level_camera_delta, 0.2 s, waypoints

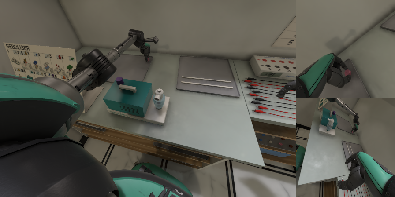R 404 274 183, 0 100 -1, -64 1 77, 40, tips 15 8 124, 15 84 125, 7 43 74, -10 41 66, -21 39 60. L -34 442 714, 0 100 -1, -28 -1 -96, 7, tips 15 -31 124, 16 -62 125, 6 -44 70, -10 -40 62, -21 -39 56. Base. Head 31 46. Camera 1292, -5 78 62, 100 6 0

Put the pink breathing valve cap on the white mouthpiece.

R500500500500500500501t500500500i500501500m500500500r500500500l500500500 L500453494500510500493t501487496i502512496m500500497r500500497l500500499 E499500
